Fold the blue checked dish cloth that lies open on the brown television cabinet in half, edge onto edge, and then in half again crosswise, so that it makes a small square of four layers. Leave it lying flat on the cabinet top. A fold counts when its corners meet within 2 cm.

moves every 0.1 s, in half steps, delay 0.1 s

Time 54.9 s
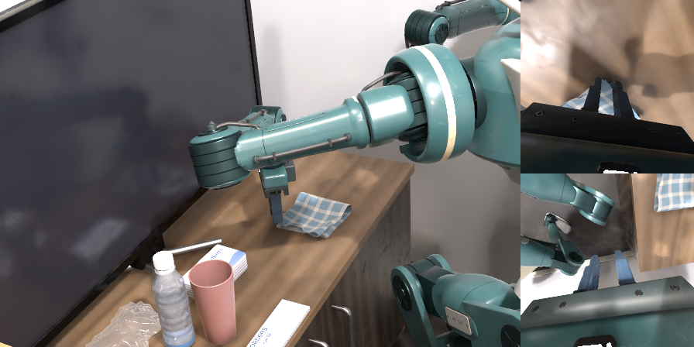C532 R558692576499600500413499549026e619646621 L483735583500600500487500599020e467657514

L500522500
L499516501
L500512500
L500510500
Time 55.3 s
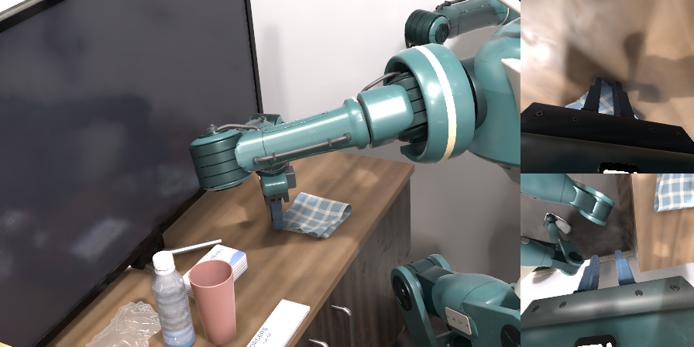C532 R558692576499600500413499549026e619646621 L483738583501600500487500599020e467658515

L500508500
L500506500
hold
hold
L500504500
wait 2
L500504500500500500490
hold
L501504499499500501500
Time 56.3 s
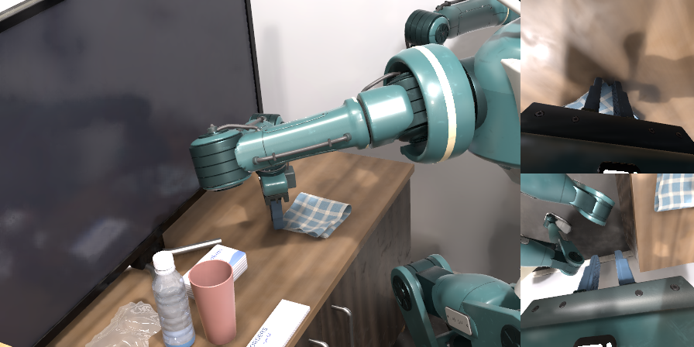C532 R558692576499600500413499549026e619646621 L483738583501600500487500599015e467658514

L500504497499500501497
hold
L499504499500500500504
L499502499
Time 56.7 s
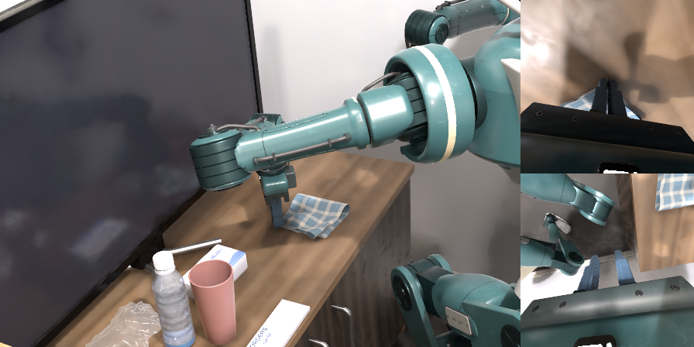C532 R558692576499600500413499549026e619646621 L483738583501600500487500599005e467658515

L499494499
L500484500499500501497
L500472500
L500466500500500500520
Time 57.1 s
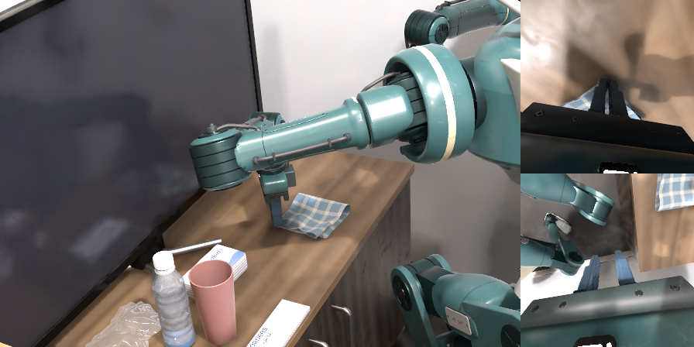C532 R558692576499600500413499549026e619646621 L483737583501600500487500599004e467657514

L501464499
L500472500
L500486500
hold
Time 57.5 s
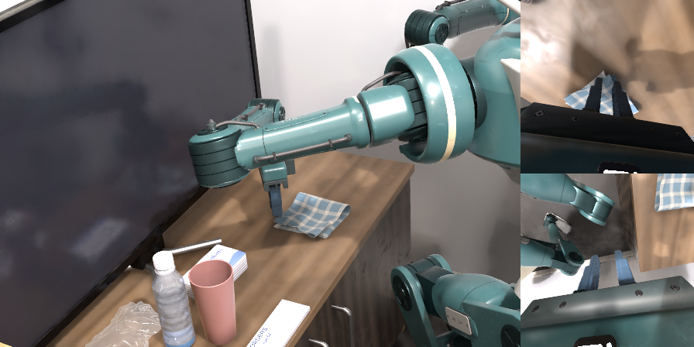C532 R558692576499600500413499549026e619646621 L483730583501600500487500599022e467655513

hold
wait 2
L499504501501508501496
L496508501503518500500
L494512503503526500500
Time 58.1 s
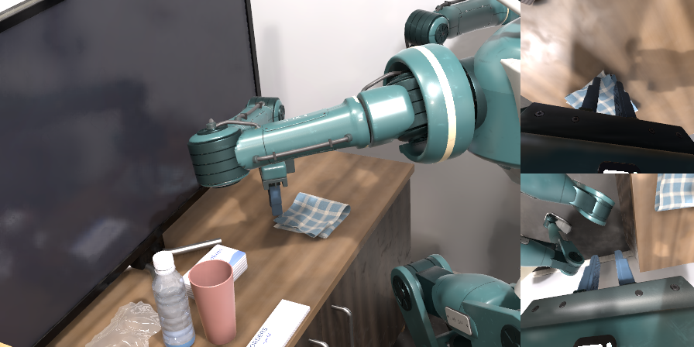C532 R558692576499600500413499549026e619646621 L483730583500600500489500599021e467655513

L491514502504532502500
L493514504504530502500
L494510503503522500500
L497506503
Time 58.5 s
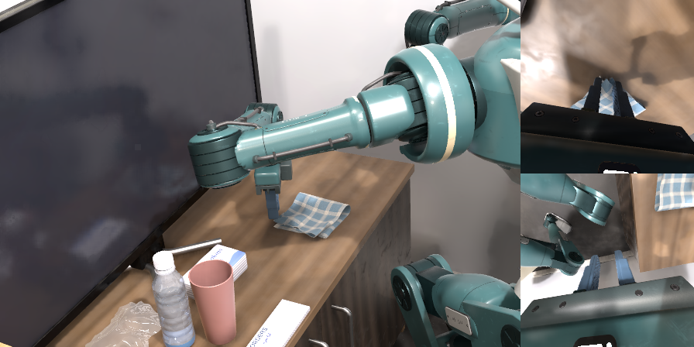C532 R558692576499600500413499549026e619646621 L482732584500600503510497599020e467655512

L499502501500504500500
hold
hold
L500502500
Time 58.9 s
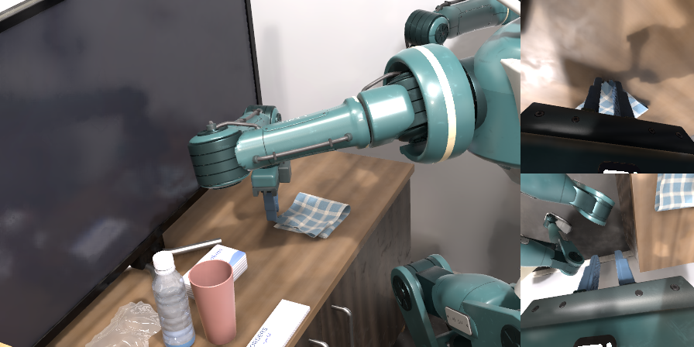C532 R558692576499600500413499549026e619646621 L481733584500600503516497599020e467656512

L500512500
L503524500500498500500
L503528500
L501526501
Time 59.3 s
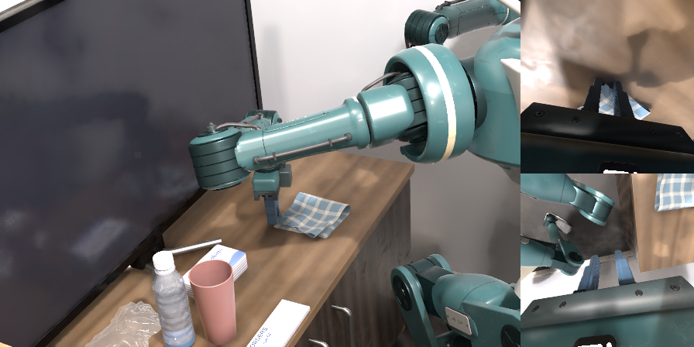C532 R558692576499600500413499549026e619646621 L482737584500600503515497599020e467656513

L500520500
L500514500
hold
L500512497
L500508497
hold
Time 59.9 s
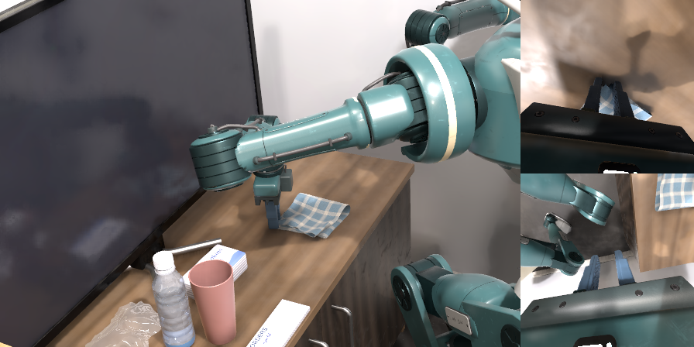C532 R558692576499600500413499549026e619646621 L482739584500600504515496599019e467658514

hold
hold
L499506499
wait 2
L500496500
L500492497500498500500
L499494499503490500500
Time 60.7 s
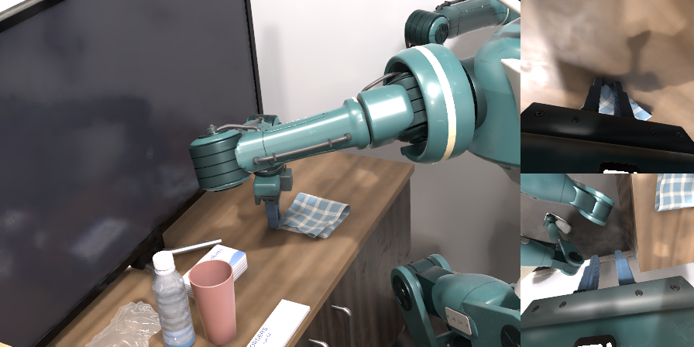C532 R558692576499600500413499549026e619646621 L482738584501600504515496599020e467657514

L496498498504484499500
L497504500503488500500
L500508500
L501508499500498500500
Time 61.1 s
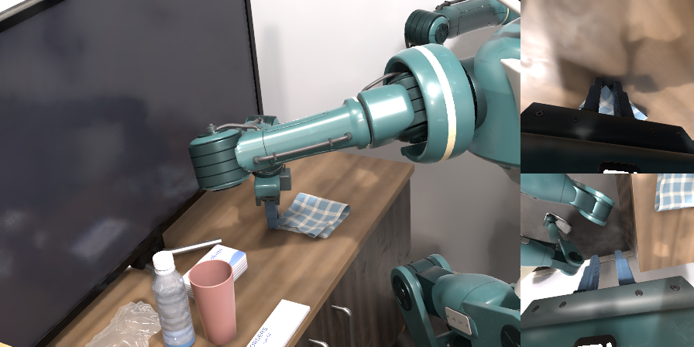C532 R558692576499600500413499549026e619646621 L481738584500600506506494600020e467656512

L500504500
hold
hold
hold
L500504500
L500506500
L501508499
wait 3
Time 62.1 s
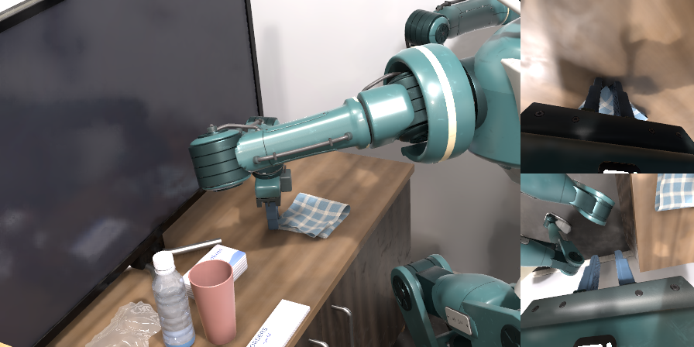C532 R558692576499600500413499549026e619646621 L481739584500600506506494600020e467657512

hold
L500508494
L501508489500500500490
L501508489
hold
L501508499500502500497
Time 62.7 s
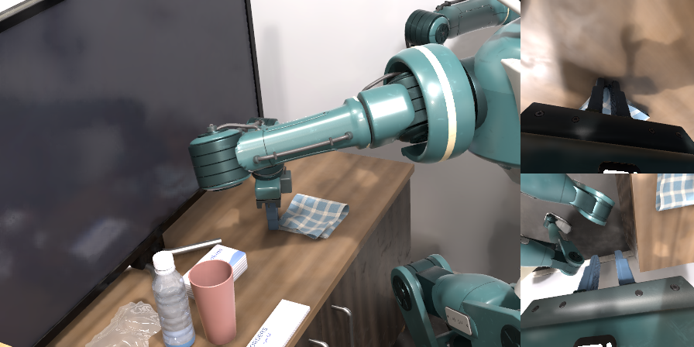C532 R558692576499600500413499549026e619646621 L481739583500600506506494600009e467656511

hold
L500508500500500500505
hold
L500508497
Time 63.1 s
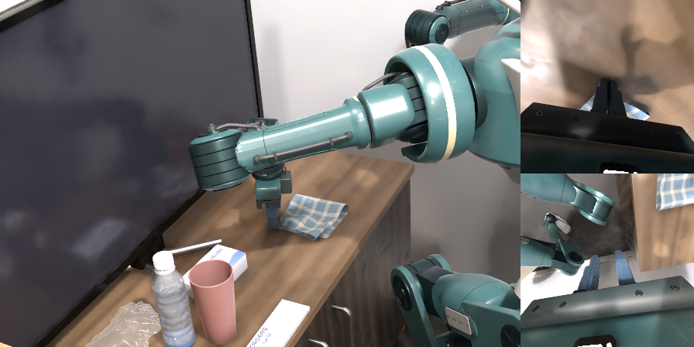C532 R558692576499600500413499549026e619646621 L481739583500600506506494600007e467656511

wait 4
L500500497
L500490497
L499476499500500500497
L500466500500500500522
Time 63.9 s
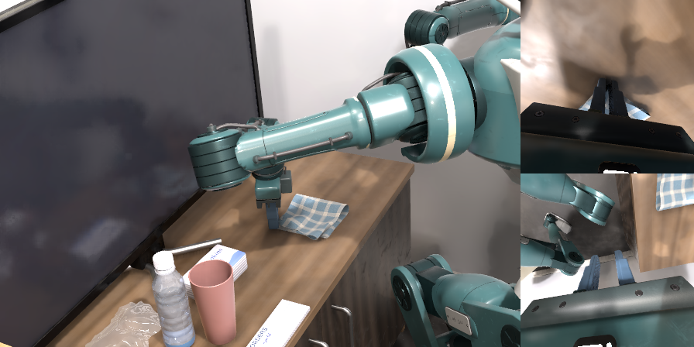C532 R558692576499600500413499549026e619646621 L481738582500600506506494600008e467656511

L500462500
L500462500
L499476499
L500492500
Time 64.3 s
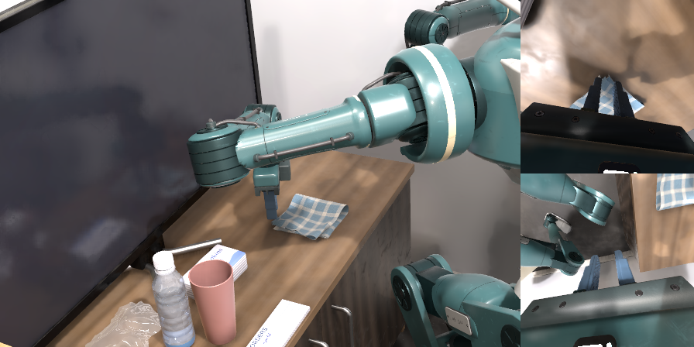C532 R558692576499600500413499549026e619646621 L481730582500600506506494600024e467653509

hold
hold
L502490496497506500504
L505476487497512500506
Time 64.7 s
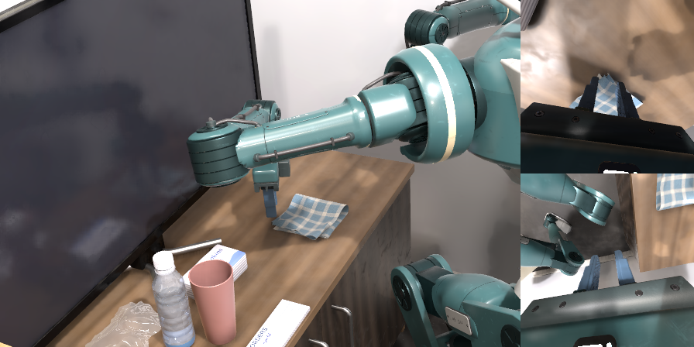C532 R558692576499600500413499549026e619646621 L481729582500600506506494600031e467652509

L510458478494520500500
L511448468491528502503
L515446460493534501500
L519450453496534501500
